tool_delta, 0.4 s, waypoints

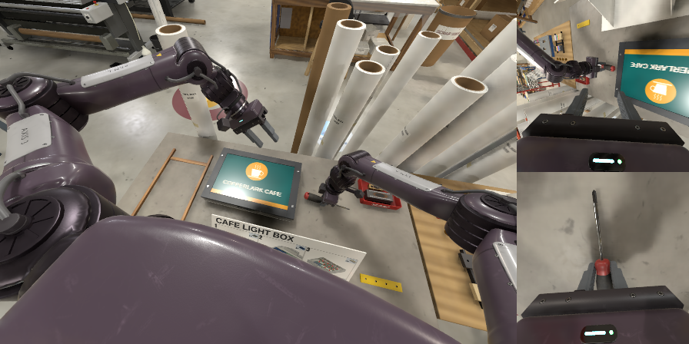R 291 719 306, 0 100 0, -33 0 -94, 27. L 27 404 375, 63 75 -21, -71 66 23, 55. Base. Head 23 57. Camera 1625, 0 84 54, 100 0 0

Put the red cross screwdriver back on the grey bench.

R501503508500500500473 L500499500 B500500500
